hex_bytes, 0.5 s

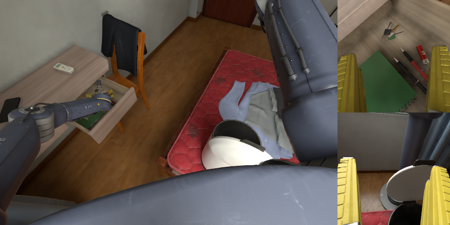R 433 408 212, -59 23 -78, -80 1 60, 110. L -448 777 647, -43 57 70, 90 17 41, 110. Camera 848, 0 84 55, 100 0 0

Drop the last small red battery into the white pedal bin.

80080080180080080000279F7D59B7800800800008
